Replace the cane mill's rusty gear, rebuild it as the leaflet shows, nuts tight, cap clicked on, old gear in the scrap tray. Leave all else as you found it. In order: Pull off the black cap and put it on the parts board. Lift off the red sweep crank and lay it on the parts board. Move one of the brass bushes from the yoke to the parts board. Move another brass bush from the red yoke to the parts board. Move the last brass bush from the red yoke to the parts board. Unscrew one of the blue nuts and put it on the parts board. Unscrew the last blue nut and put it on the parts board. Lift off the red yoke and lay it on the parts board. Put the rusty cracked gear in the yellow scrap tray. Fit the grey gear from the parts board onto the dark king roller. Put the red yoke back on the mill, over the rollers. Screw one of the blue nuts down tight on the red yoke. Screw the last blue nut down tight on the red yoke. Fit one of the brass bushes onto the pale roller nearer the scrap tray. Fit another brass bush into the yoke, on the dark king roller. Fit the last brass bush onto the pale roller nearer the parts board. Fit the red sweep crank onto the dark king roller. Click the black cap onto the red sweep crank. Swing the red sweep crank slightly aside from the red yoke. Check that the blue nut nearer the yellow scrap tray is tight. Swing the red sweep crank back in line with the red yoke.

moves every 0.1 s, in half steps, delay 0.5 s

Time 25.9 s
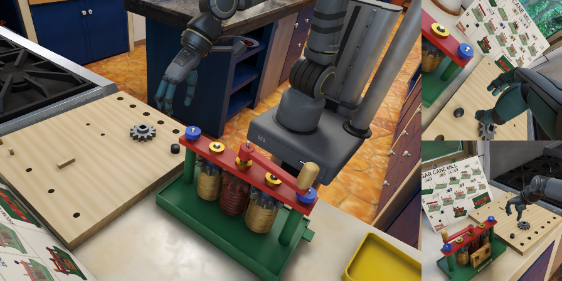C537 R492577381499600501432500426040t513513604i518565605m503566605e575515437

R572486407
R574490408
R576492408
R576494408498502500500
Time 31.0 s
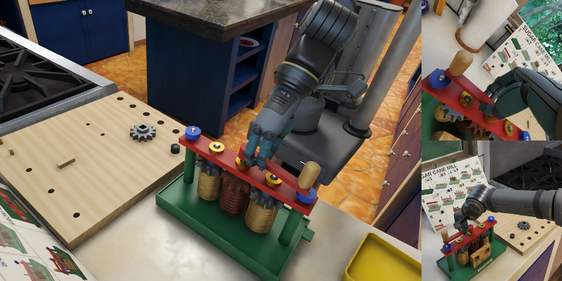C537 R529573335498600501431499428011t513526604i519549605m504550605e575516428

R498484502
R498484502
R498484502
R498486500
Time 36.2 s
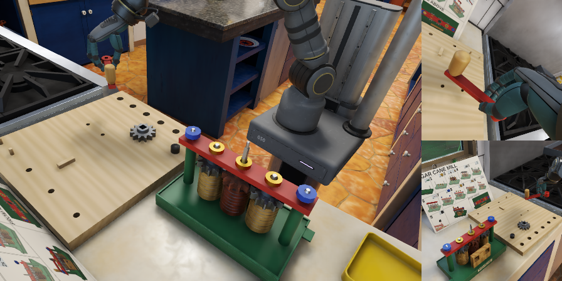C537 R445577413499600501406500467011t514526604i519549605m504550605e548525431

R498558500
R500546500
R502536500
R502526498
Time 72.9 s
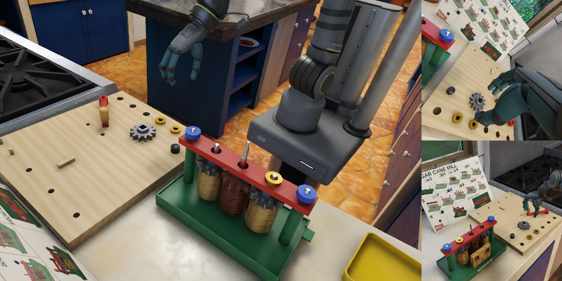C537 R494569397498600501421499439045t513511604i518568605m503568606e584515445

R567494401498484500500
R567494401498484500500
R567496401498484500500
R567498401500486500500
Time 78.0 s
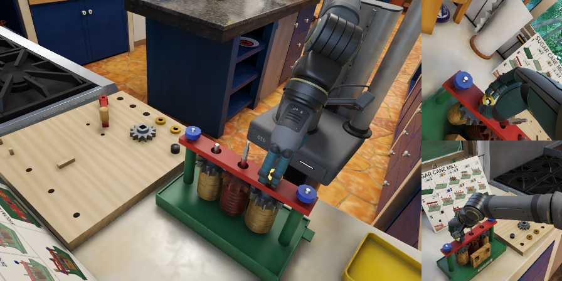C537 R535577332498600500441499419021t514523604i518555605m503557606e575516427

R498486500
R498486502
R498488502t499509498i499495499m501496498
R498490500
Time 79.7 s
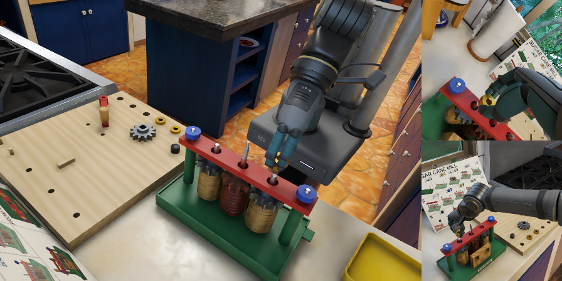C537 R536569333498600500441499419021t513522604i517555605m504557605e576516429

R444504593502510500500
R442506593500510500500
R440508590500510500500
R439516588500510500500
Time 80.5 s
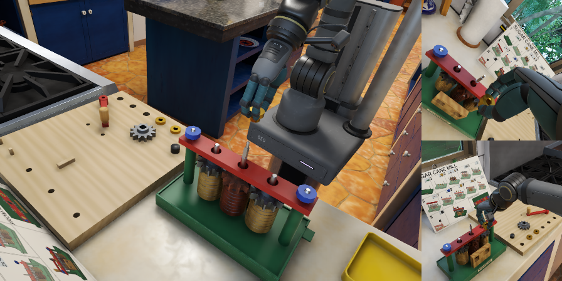C537 R527563359499600500435499424021t513522604i517555605m504557605e586515444

R443560571500510500500
R446568565500510500500
R451576558500510500500
R461586547502510500500
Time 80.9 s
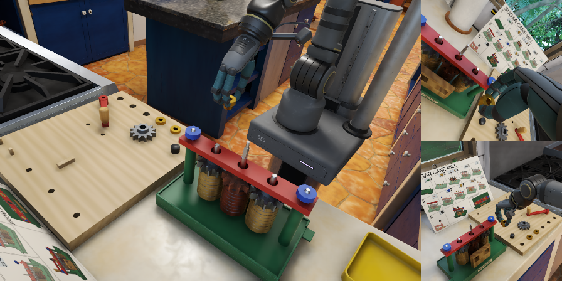C537 R516569374499600501430500428021t513522604i517555605m504557605e588515448

R471590534502508500500
R483590520
R491582509
R495568503
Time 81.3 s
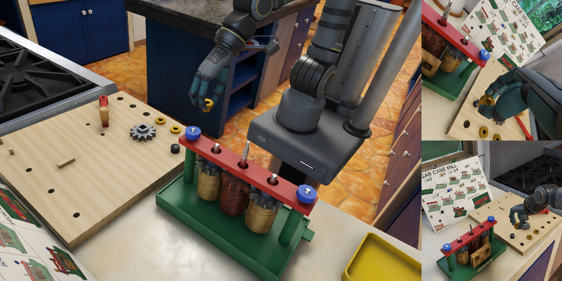C537 R507580386499600500426499433021t513523604i517555605m504557605e587515448

R496554499
R498538500
R498524500
hold
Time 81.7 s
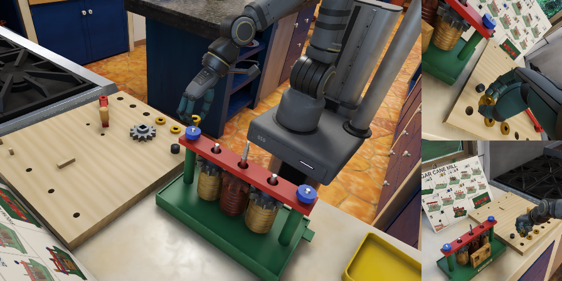C537 R502595392499600501423500436021t513523604i517555605m504557605e582515445

hold
hold
R498500500
R498502500
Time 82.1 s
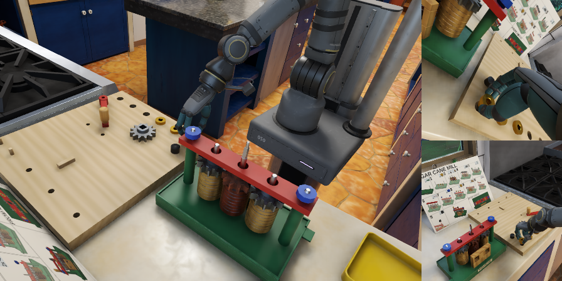C537 R502605392499600501423500436021t513523604i517555605m504557605e577515441

R498506502
R498508502
R498510502
R498510500
R498510500
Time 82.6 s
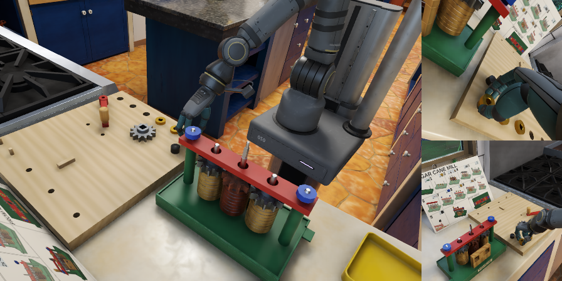C537 R502606392499600501423500436021t513523604i517555605m504557605e577515440

R500510500
R500510500
R498510500
R498510500
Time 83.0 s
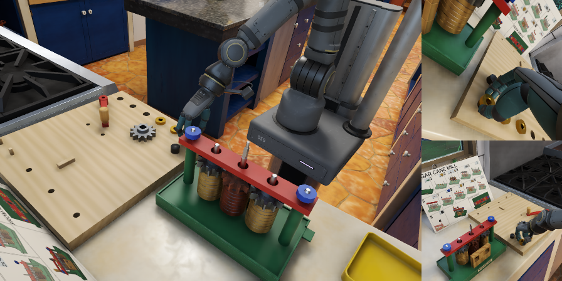C537 R501607392499600501423500436021t513523604i517555605m504557605e576515439

R498500500
hold
hold
hold
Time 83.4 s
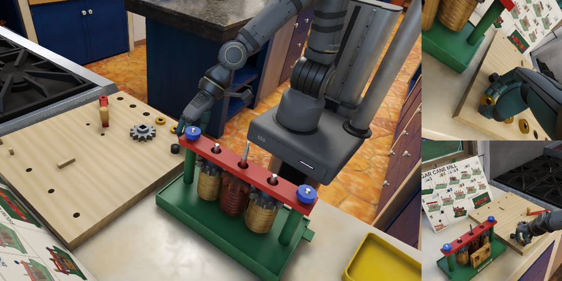C537 R502609392499600501423500436021t513522604i517555605m504557605e575515438

hold
hold
Rt501507499i500497499m500497499
Rt500502500i500499500m500499500
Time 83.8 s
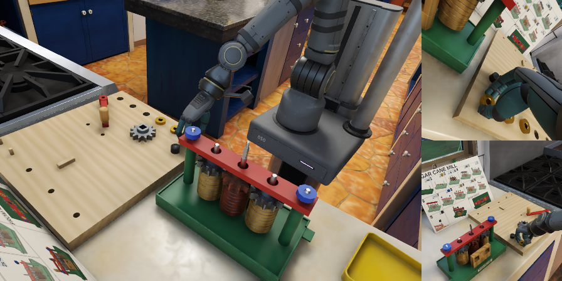C537 R501609392499600501423500436021t513522604i518554605m504556605e575515438

Rt500499500i500501500m500501500
Rt500499500i500502500m500502500
Rt500498500i500502500m500502500
Rt500498500i500503500m500503500
Rt500494500i500507500m500506500
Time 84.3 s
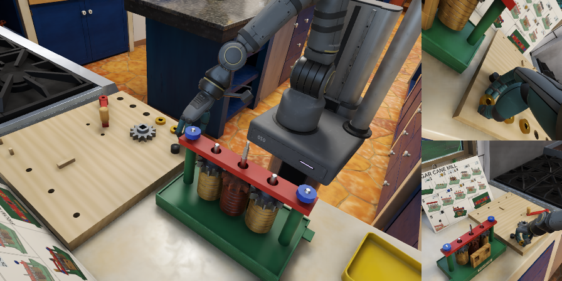C537 R501609392499600501423500436021t513522604i518554605m504556605e575515438

Rt500489500i500512500m500508500
Rt499488500i500512500m500507500
Rt499491500i500510500
Rt500498500i500507500
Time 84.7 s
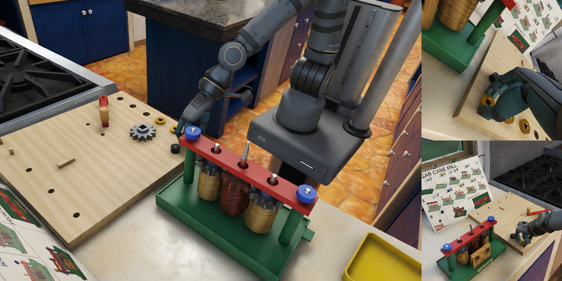C537 R501609392499600501423500436025t513520604i518556605m504558605e575515438

Rt500502500
Ri500500501
Rt500502500i500496500
Rt500504500i500497500m500499500
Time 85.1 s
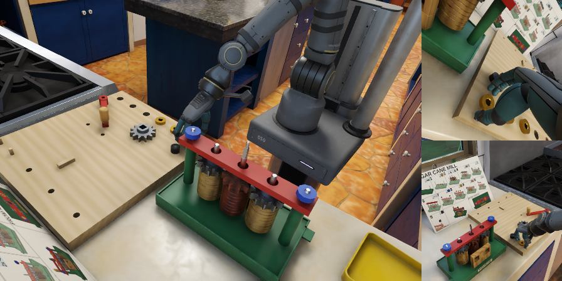C537 R501609392499600501423500436045t513510604i518568605m503566605e575515438

Rt500508500i500495500m500498500
Rt500500501i500498500m500501500
Rt500498500i500498500m500501500
R500498500t500496500
R500492500t500496499
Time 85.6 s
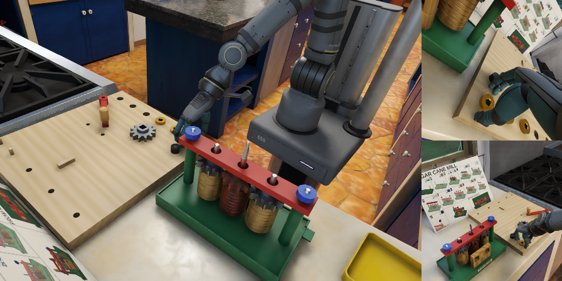C537 R501609392499600501423500436047t513510604i518572606m503567605e575515438

R500480500
R498460500t500499500
R498438500500498500500
R496416499500494500500
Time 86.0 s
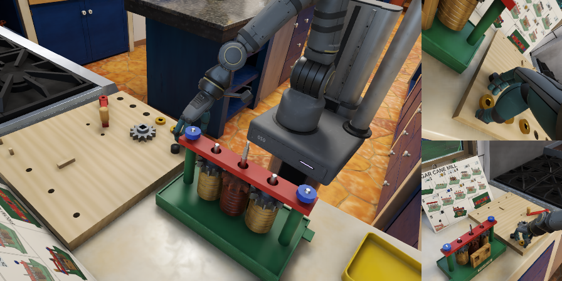C537 R501609392499600501423500436041t513514605i518568605m503567605e575515438

R498400500500490500500t500501500
R499392496500486500500
R500390488500484500500
R498394471500484500500
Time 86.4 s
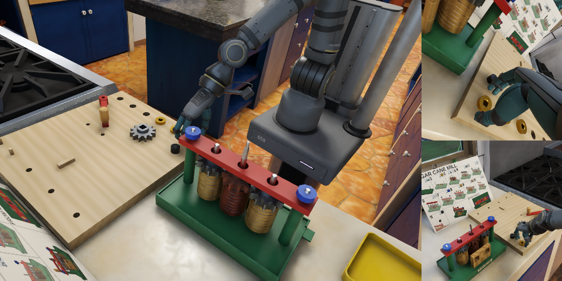C537 R502606392499600501423500436045t513510604i518568605m503568605e577515440

R499404453500486498500
R496424429500486498500
R497448409500484500500
R495472394500484500500
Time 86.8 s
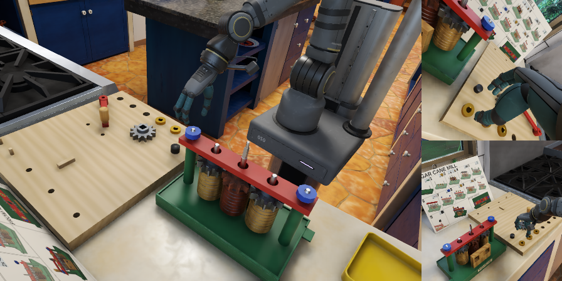C537 R501590392498600501427499432044t513511604i518568605m503568605e583515446

R495490392500486500500
R496502400498490500500
R496508417498494500500
R497508439
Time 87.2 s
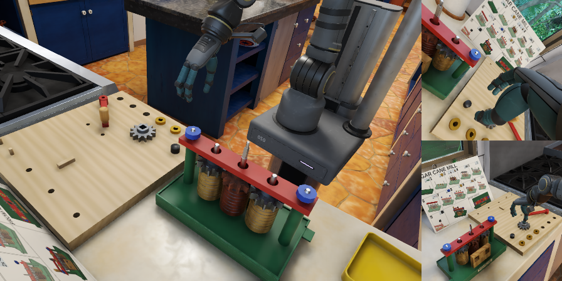C537 R501572385499600501433500426044t513511604i518568605m503568605e583515446

R498504461
R499502480
hold
hold
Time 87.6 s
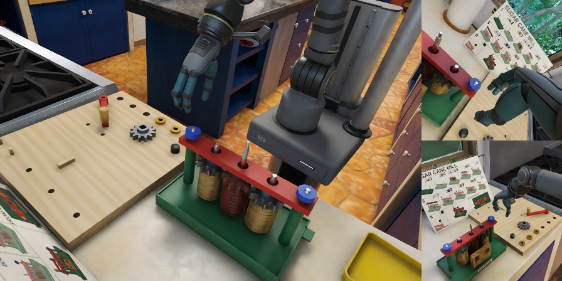C537 R501569369499600502439500421044t513511604i518568605m503568605e576515436

hold
hold
Rt500498501i500503501m500496499
Rt500491501i498510501m500485491
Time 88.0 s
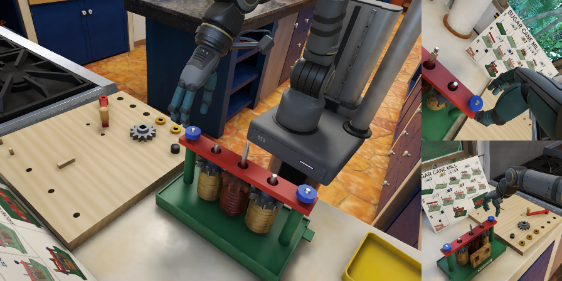C537 R501570358499600501441500420044t513511604i518568605m503568605e573516431

Rt500488501i496517500m501474476
Rt501485499i496516498m502474464
Rt501488499i497509498m502486470
Rt500490498i498505498m501495481
Rm500499493
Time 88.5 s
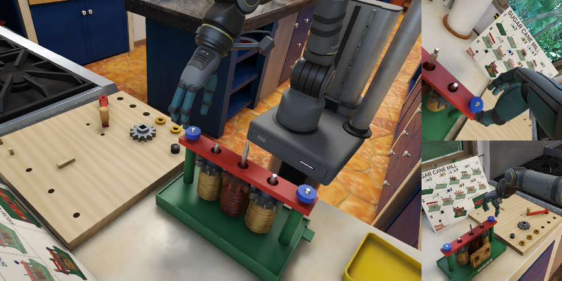C537 R501570358499600501441500420045t513510605i518569606m503565604e573516431

Ri500504499m500499496
hold
Rt500502501i500497501
R498504500t500508501i500490501
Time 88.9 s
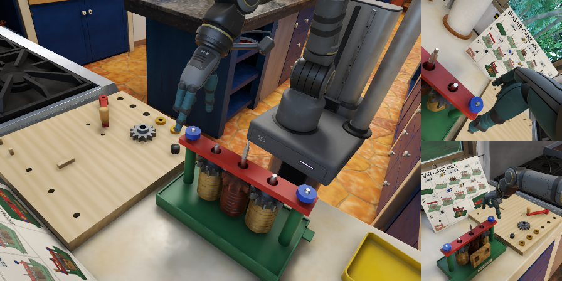C537 R501570358499600501441500420055t513494604i513585605m505538568e573516431

R498512500t500511501i500489501
R498520500t500512501i500488500
R498526500i500489500
R498530500t500506499i500495500
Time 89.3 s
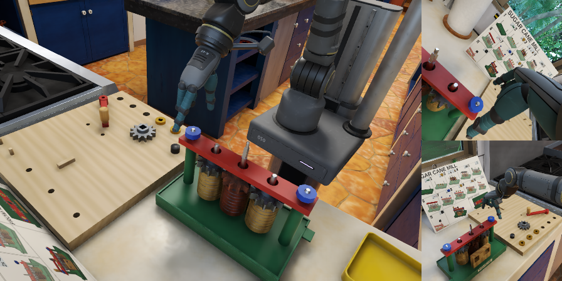C537 R501570358499600501441500420060t513490603i513589604m505537562e573516431

R498530500t500503498i500495500
R498526500t500507499
R498520500t499500500i500495500
Rt499500500i500499500
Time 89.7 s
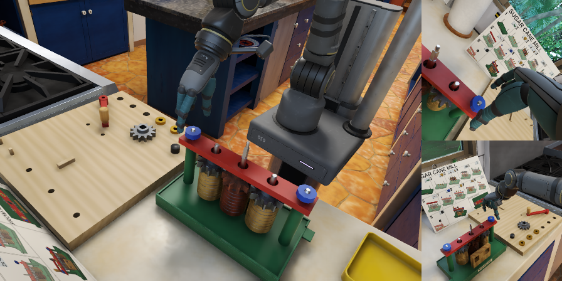C537 R501572358499600501441500419042t513502606i513575605m505537562e572516431

Rt500501500i500499500
Rt500506500i500496500
Rt501501500i500501500
Rt500501500i500499500
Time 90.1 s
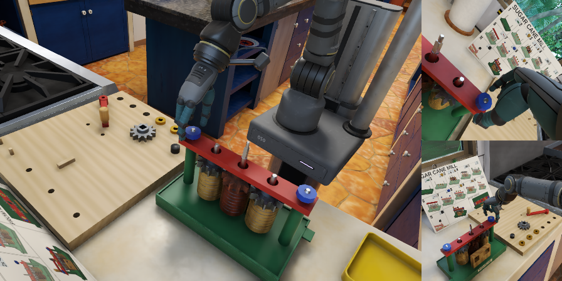C537 R500577358499600501441500419032t513508604i513568605m505537562e572516430

Rt500501500i500503500
Rt500501500
Rt500502500i500497500
Rt500505500i500495500
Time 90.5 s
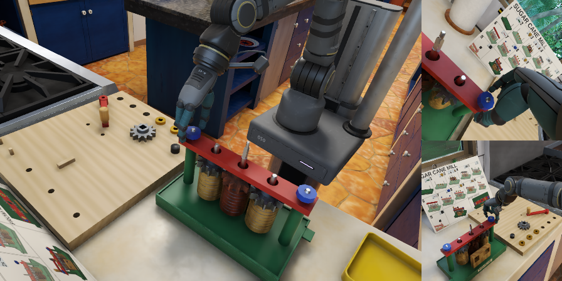C537 R500578358499600501441500420030t513509605i513566605m505537562e572516430

Ri500495500
Rt500505500i500495500
Rt500505500i500494500
Rt500504500i500494500
Rt500505500i500494500
Rt500505500i500494500
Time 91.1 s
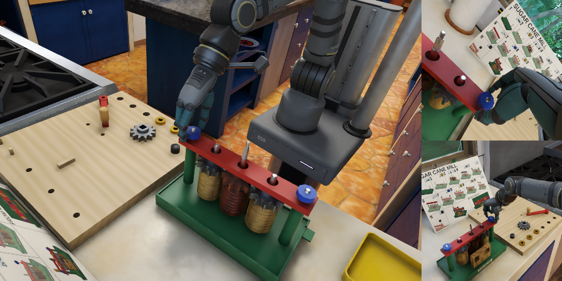C537 R500578358499600501441500420025t513513605i513564606m505537562e572516430

Rt500501499i500498499
Rt500506499i501493498m500500499
Rt501511497i502488496m500500497
Rt501514497i502486496
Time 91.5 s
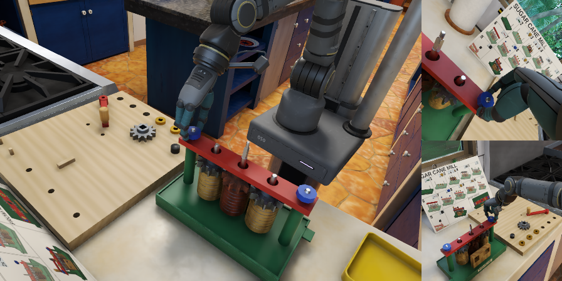C537 R500578358499600501441500420017t513518605i513558606m505537562e572516430

Rm500500497
R500500500t501514497i502486496m500500497
hold
Rm500500497
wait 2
Ri501486496m500500498
hold
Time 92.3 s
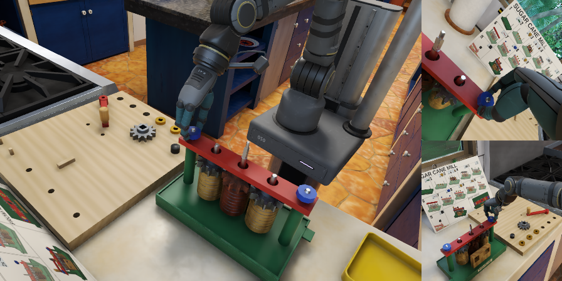C537 R500578358499600501441500420014t513520604i513556605m505537558e572516430

hold
Rm500501498
hold
hold
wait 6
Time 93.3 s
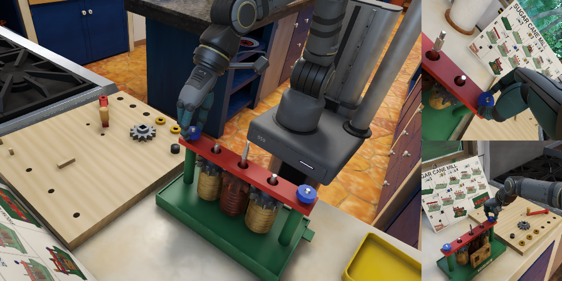C537 R500578358499600501441500419014t513520605i513556605m505538552e572516430

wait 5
R498500500500492500500
R500500500500480500500
R500500502500468500500
R500500502500464500500
R498500500500462500500
R498500500500462500500
R498500500500462500500
R498500500500462500500
R500500500500462500500
